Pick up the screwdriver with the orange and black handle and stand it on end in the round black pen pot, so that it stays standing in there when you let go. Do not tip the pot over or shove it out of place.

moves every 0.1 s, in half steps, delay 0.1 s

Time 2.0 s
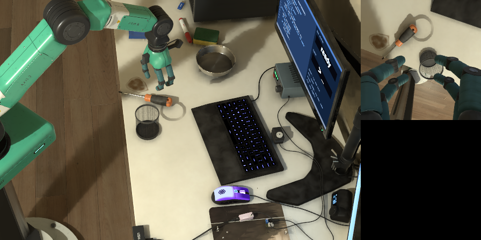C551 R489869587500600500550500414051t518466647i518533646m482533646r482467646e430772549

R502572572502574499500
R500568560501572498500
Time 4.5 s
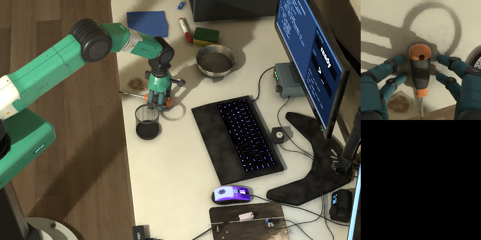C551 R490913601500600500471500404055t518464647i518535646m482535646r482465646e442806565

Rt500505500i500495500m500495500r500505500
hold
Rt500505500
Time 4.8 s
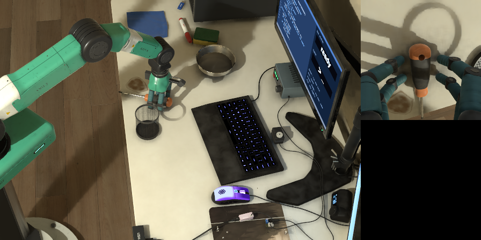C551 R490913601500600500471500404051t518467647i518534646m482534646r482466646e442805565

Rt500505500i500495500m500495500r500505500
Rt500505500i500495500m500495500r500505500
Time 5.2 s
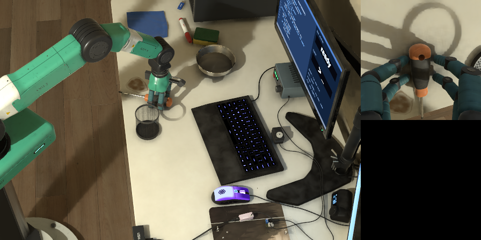C551 R490913601500600500471500404039t518473647i518528646m482528646r482472646e441805565

Rt500505500i500496500m500496500r500504500
Rt500505500i500496500m500496500r500504500
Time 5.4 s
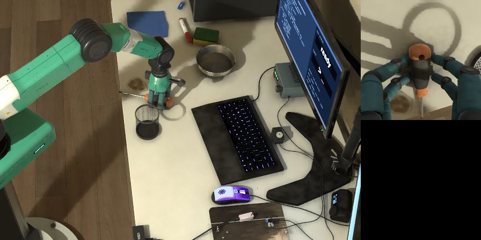C551 R490913601500600500471500404034t518476647i518526646m482526646r482474646e441805565

Rt500505500i500496500m500496500r500504500
Rt500503500i500496500m500496500r500504500
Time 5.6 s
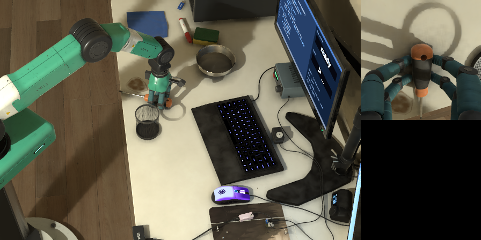C551 R490913601500600500471500404030t518478647i518524646m482523646r482476646e441805565

Rt500500499i500501500m500496500r500504500
Rt500499499m500501500r500501500
Rt500508498i500491498m500492498r500507498
Rt500514496i500482495m500484495r500515495
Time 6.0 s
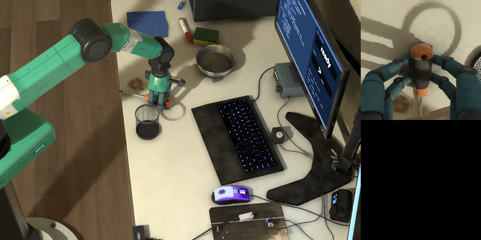C551 R490913601500600500471500404030t518478646i518525647m482522647r482478647e441805565

Rt500517494i500477491m500478491r500522491
Rr500521492
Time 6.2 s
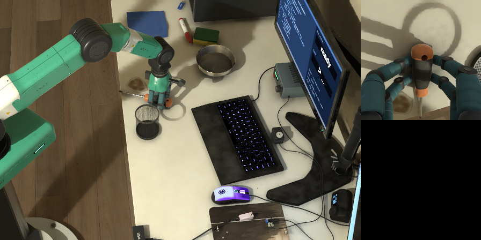C551 R490913601500600500471500404026t518481646i518523646m482521646r482479646e441805565

Ri500478492
R500492500
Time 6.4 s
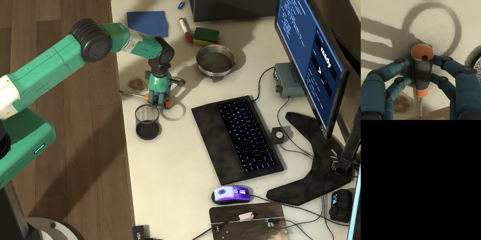C551 R490913601500600500471500404025t518482646i518522646m482520646r482480646e442805565

R500478500m500480492
R502452499
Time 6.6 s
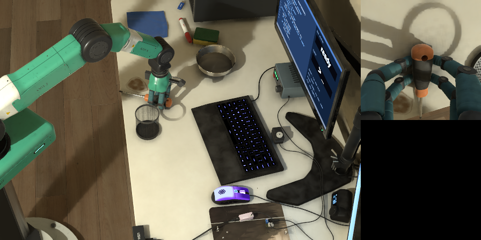C551 R490913601500600500471500404025t518482646i518522646m482520646r482480646e441805565

R502422499
R499396498
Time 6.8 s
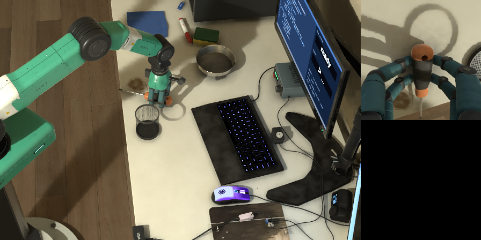C551 R490911601500600500471500404025t518482646i518522646m482520646r482480646e441802564

R496380495
R496386487507498496500
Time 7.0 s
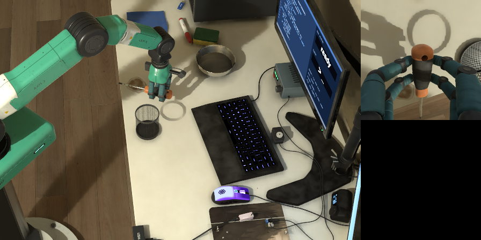C551 R491899601500600500471500404025t518482646i518522646m482520646r482480646e439796563

R499406475520492488500
R503430466529486479500
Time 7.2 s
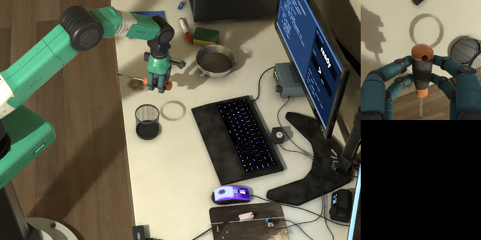C551 R490887600501600502472502404025t518482646i518522646m482520646r482480646e436788560

R504442462533482470500
R505444457530484460500
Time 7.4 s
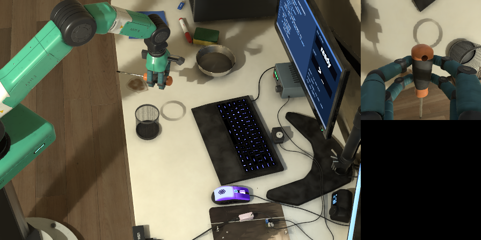C551 R491880597508599512476513404025t518482646i518522646m482520646r482480646e432778554

R504442455525488456500
R504442455514492454500
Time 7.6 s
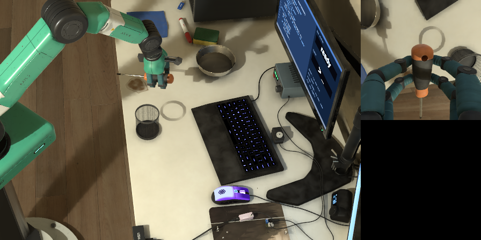C551 R492875593519595524485527405025t518482646i518522646m482520646r482480646e428769547

R506446461506496455500
R505448467500500454500
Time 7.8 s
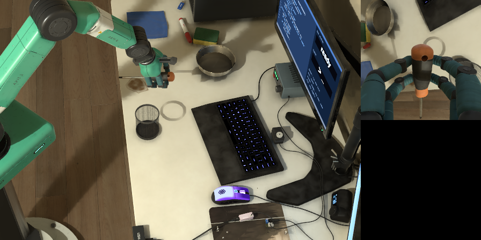C551 R492870590530591529491534406024t518482646i518522646m482520646r482481646e423762542

R505446465493504452500
R502444464486506450500
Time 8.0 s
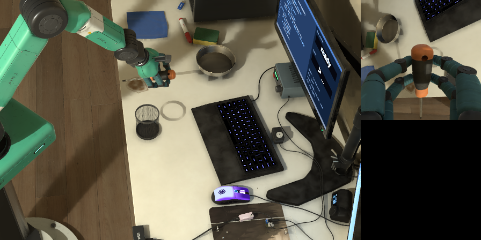C551 R493863586547583531498536407024t518482646i518522646m482520646r482481646e418757540

R503448460478510452500
R504452463473514456500
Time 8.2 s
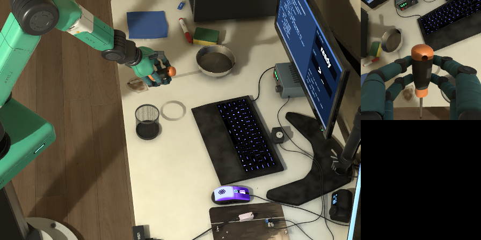C551 R494858583558576529502534406024t518482646i518522646m482520646r482481646e413754539

R507460467468516461500
R508470469466518466500
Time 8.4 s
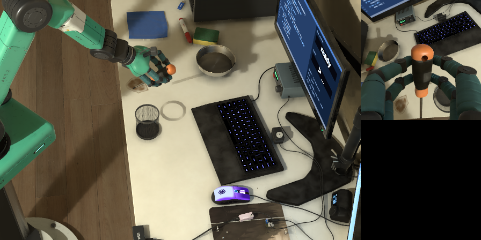C551 R495852578573566518503524403024t518482646i518522646m482520646r482481646e409752539

R508488475465518472500
R505502482469516480500
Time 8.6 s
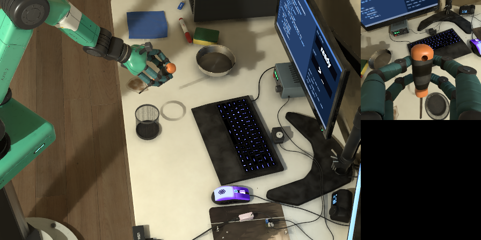C551 R496848574581558506499512401024t518482646i518522646m482520646r482481646e408752542

R503512489478512488500
R502514493
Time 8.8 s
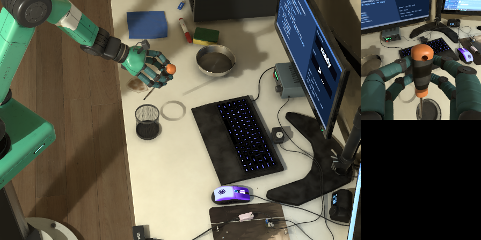C551 R497848572586552495494501400024t518482646i518522646m482520646r482481646e408754546

R501510498
R502504499
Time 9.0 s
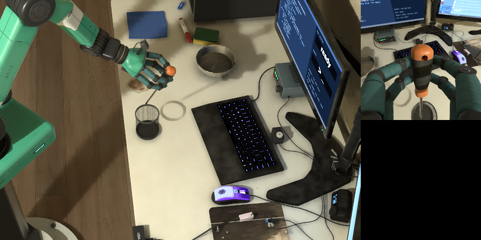C551 R497849571587549491491497400024t518482646i518522646m482520646r482481646e410756548

hold
hold
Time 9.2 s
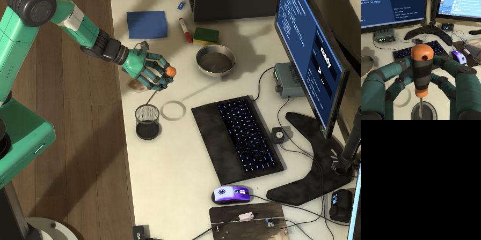C551 R497850570587549491491497400024t518482646i518522646m482520646r482481646e410756548

R498518494
R497540490
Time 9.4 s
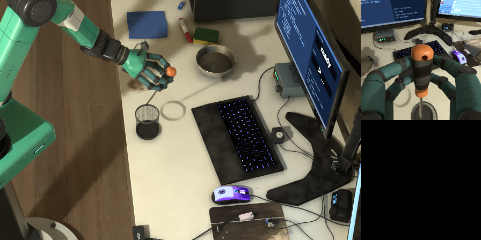C551 R497850570587549491491497400024t518482646i518522646m482520646r482481646e410756548

R492568488
R489586489
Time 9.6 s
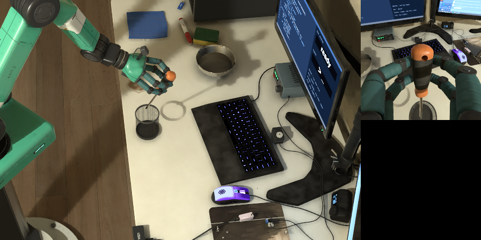C551 R497855569587549491491497400024t518482646i518522646m482520646r482481646e412758549

R481598493
R481592497500502500500
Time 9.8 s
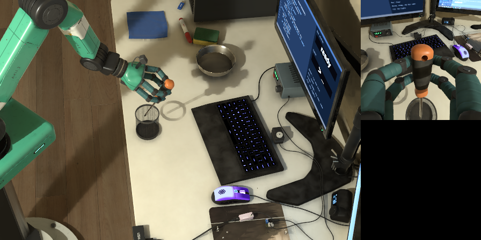C551 R495864568587549491491497400024t518482646i518522646m482520646r482481646e416762553

R483580499
R487564499
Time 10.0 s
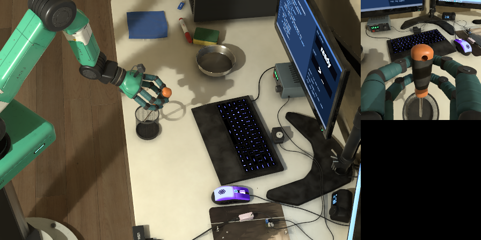C551 R493873568587549490490497401024t518482646i518522646m482520646r482481646e420769557

R494544500
R496526501
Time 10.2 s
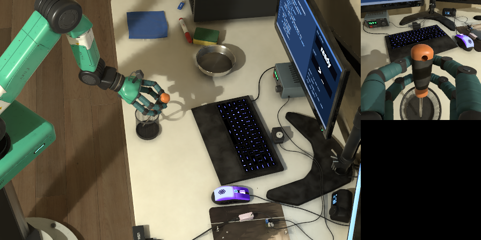C551 R493878568587549490490497401024t518482646i518522646m482520646r482481646e423774561

R498510501
Rm500480493r500518493
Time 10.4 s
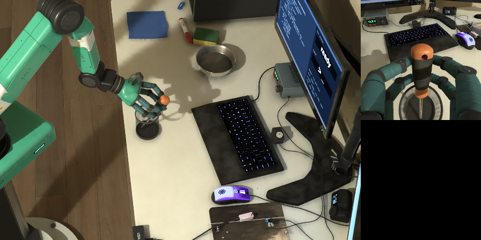C551 R492881568587549490490497401024t519482646i518522646m482520646r482481645e424776562

hold
R500504500
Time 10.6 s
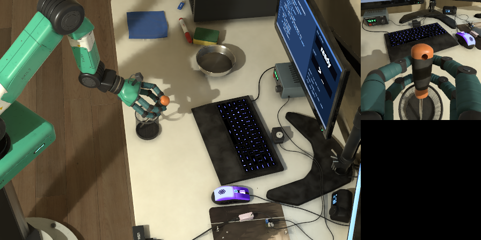C551 R492881568586549490490497401024t519482646i518522646m482520646r482481645e425776562

hold
Rt500508497i500489496m500490497r500509497
Rt500500499i500499500m500499500r500500501
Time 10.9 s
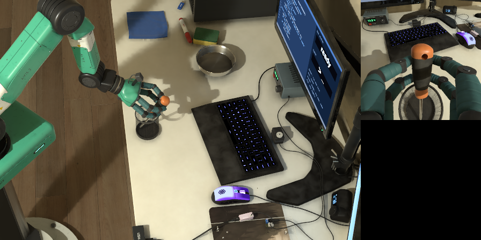C551 R492881568586549490490497401024t519482646i518522646m482520646r482481645e425777562

R498502499t500498500i500502500m500502500r500498500
Rt500496500i500504500m500504500r500496500
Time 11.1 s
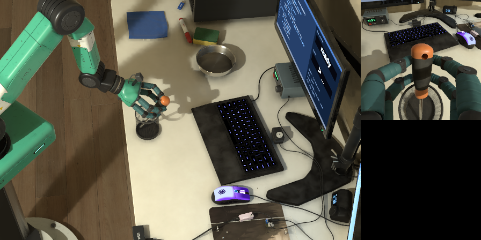C551 R492881568586549490490497401027t519481646i518523647m482521646r482480646e425777562

Rt500489500i500510500m500511500r500490500
Rt500476500i500523499m500524500r500476500
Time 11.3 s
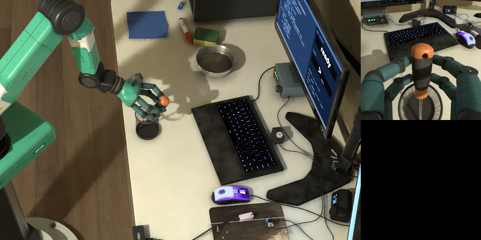C551 R492882568586549490490497401029t519479646i518525647m482522646r482479646e425777563

Rt500477501i500521500m500522501r500477501
Rt500485500i500514500
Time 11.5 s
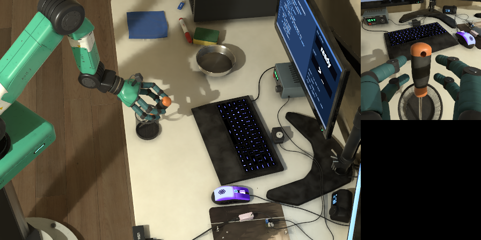C551 R492882568586549490490497401058t519464646i518537647m482536646r482465646e425777563

Ri500505500m500506500r500493500
hold
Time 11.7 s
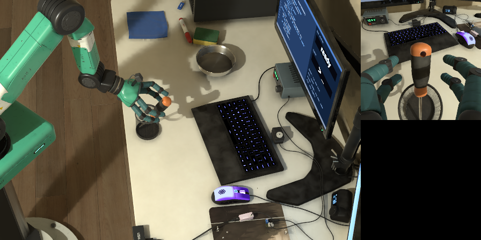C551 R492882568586549490490497401075t519455647i518546647m482545647r482455647e425777563

R500498500
R498498501
R496498501
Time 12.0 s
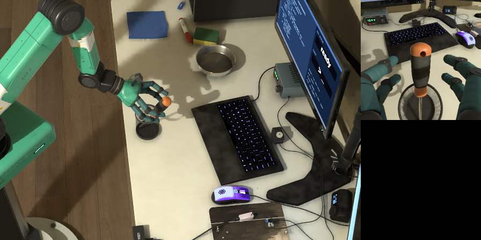C551 R492882568586549490490497401076t519454646i518546647m482546647r482454647e425777563

R494498502
R487492504
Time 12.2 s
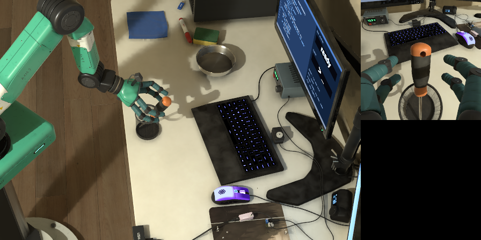C551 R491881568586549490490497401076t519454646i518546647m482546647r482454647e424776563

R474484505
R454468507
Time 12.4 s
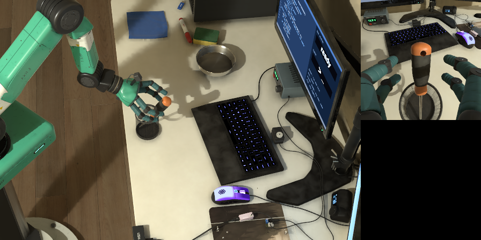C551 R491881568586549490490497401076t519454646i518546647m482546647r482454647e423776563

R434446510
R424426511
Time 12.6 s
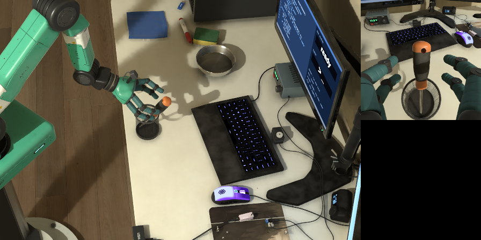C551 R488879569586549490490497401076t519454646i518546647m482546647r482454647e420773563

R428414510
R445420505
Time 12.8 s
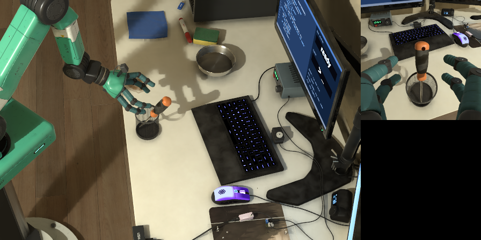C551 R479871570587549490491497400076t519454646i518546647m482546647r482454647e412766562

R463440502
R480466502
